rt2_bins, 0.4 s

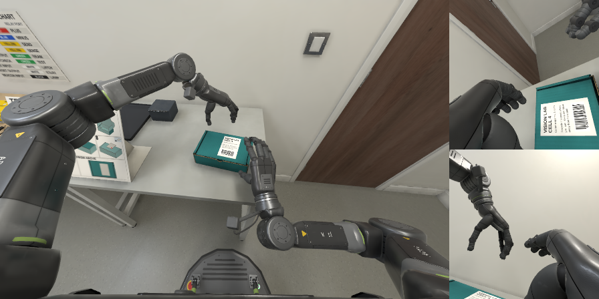R 395 -60 1007, 87 29 -40, 45 -14 88, 96, tips 15 -12 123, 21 106 124, 4 106 125, -13 107 122, -28 105 102. L 557 18 1028, 2 -5 -100, -19 98 -5, 76, tips 15 -1 124, 21 -93 125, 3 -93 125, -13 -93 122, -27 -94 107. Base. Camera 92 1 1383, 67 1 -75, 1 -100 0

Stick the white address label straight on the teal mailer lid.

0 128 128 128 128 128 128 0 128 128 128 128 128 128 128 128 128 128 128 128 128 128 128 120 148 152 122 127 154 12 129 133 128 128 125 128 128 123 128 128 123 128 128 124 126 128 128 128
